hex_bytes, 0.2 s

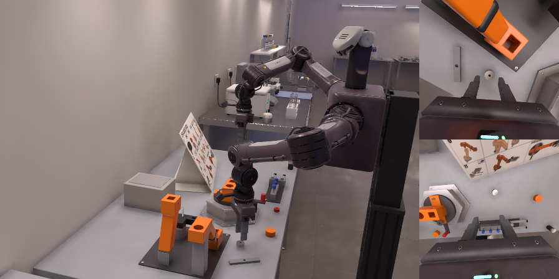R 158 483 1624, 0 100 0, 27 0 96, 46. L 131 673 1156, 1 100 -1, -25 1 97, 41. Base. Camera 1525, 1 29 96, 100 -4 0

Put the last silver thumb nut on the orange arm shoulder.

8008008008008008009457FE803880800800800A00800800800
